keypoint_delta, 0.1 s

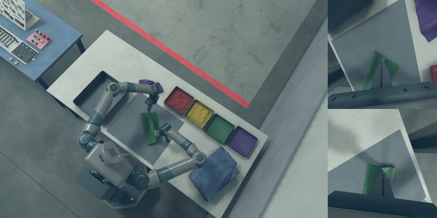R 40 2094 491, -27 96 -7, -93 -28 -24, 2. L -28 2093 749, -19 93 -32, 66 36 66, 1. Base. Camera 2976, 5 94 34, 100 -5 0

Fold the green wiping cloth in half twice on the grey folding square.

R515511498489498499498500501 L522512498487497499495500503 B500500500
